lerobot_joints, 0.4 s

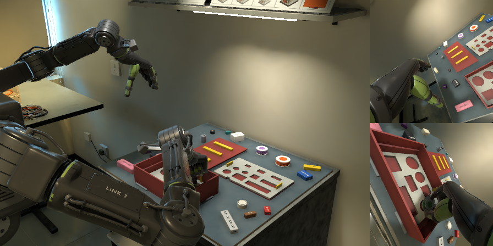R joints 50 46 -55 108 43 -71 21, 523 -190 49, 8 -16 -98, 88 48 -1, 16, tips 16 25 124, 15 69 125, 6 45 63, -10 42 56, -22 42 51. L joints 94 26 -69 91 61 -95 58, 567 88 281, 0 0 -100, -100 0 0, 96, tips 15 12 123, 21 -106 124, 4 -106 125, -13 -107 122, -28 -104 102. Torso joints 379. Base. Camera -137 -847 640, 64 66 -38, 71 -70 -2
{"right_j1.pos": 49.7, "right_j2.pos": 45.6, "right_j3.pos": -54.5, "right_j4.pos": 108.1, "right_j5.pos": 42.7, "right_j6.pos": -71.2, "right_j7.pos": 20.5, "right_grip.pos": 17, "right_thumb_x.pos": 15.7, "right_thumb_y.pos": 25.5, "right_thumb_z.pos": 124.1, "right_index_x.pos": 15.5, "right_index_y.pos": 68.7, "right_index_z.pos": 125.0, "right_middle_x.pos": 6.4, "right_middle_y.pos": 44.5, "right_middle_z.pos": 62.7, "right_ring_x.pos": -10.0, "right_ring_y.pos": 42.2, "right_ring_z.pos": 55.9, "right_little_x.pos": -21.9, "right_little_y.pos": 42.0, "right_little_z.pos": 50.7, "left_j1.pos": 93.9, "left_j2.pos": 26.1, "left_j3.pos": -69.2, "left_j4.pos": 90.7, "left_j5.pos": 60.6, "left_j6.pos": -94.5, "left_j7.pos": 58.0, "left_grip.pos": 100, "left_thumb_x.pos": 15.0, "left_thumb_y.pos": 12.0, "left_thumb_z.pos": 123.1, "left_index_x.pos": 21.1, "left_index_y.pos": -105.6, "left_index_z.pos": 124.2, "left_middle_x.pos": 4.0, "left_middle_y.pos": -106.2, "left_middle_z.pos": 125.3, "left_ring_x.pos": -12.6, "left_ring_y.pos": -106.9, "left_ring_z.pos": 121.5, "left_little_x.pos": -28.2, "left_little_y.pos": -104.4, "left_little_z.pos": 102.2, "t1.pos": 379.3, "forward.pos": 0.0, "left.pos": 0.0, "turn_left.pos": 0.0}

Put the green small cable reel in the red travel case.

{"right_j1.pos": 48.7, "right_j2.pos": 46.1, "right_j3.pos": -54.4, "right_j4.pos": 109.1, "right_j5.pos": 41.5, "right_j6.pos": -70.0, "right_j7.pos": 21.2, "right_grip.pos": 1, "right_thumb_x.pos": 16.8, "right_thumb_y.pos": 37.2, "right_thumb_z.pos": 121.1, "right_index_x.pos": 17.1, "right_index_y.pos": 57.1, "right_index_z.pos": 122.7, "right_middle_x.pos": 6.4, "right_middle_y.pos": 44.6, "right_middle_z.pos": 62.7, "right_ring_x.pos": -10.5, "right_ring_y.pos": 41.7, "right_ring_z.pos": 56.5, "right_little_x.pos": -21.2, "right_little_y.pos": 41.1, "right_little_z.pos": 51.4, "left_j1.pos": 94.0, "left_j2.pos": 26.1, "left_j3.pos": -69.2, "left_j4.pos": 90.8, "left_j5.pos": 60.6, "left_j6.pos": -94.6, "left_j7.pos": 58.0, "left_grip.pos": 100, "left_thumb_x.pos": 15.0, "left_thumb_y.pos": 12.0, "left_thumb_z.pos": 123.1, "left_index_x.pos": 21.1, "left_index_y.pos": -105.6, "left_index_z.pos": 124.2, "left_middle_x.pos": 4.0, "left_middle_y.pos": -106.2, "left_middle_z.pos": 125.3, "left_ring_x.pos": -12.6, "left_ring_y.pos": -106.9, "left_ring_z.pos": 121.5, "left_little_x.pos": -28.2, "left_little_y.pos": -104.3, "left_little_z.pos": 102.2, "t1.pos": 379.3, "forward.pos": 0.0, "left.pos": 0.0, "turn_left.pos": 0.0}
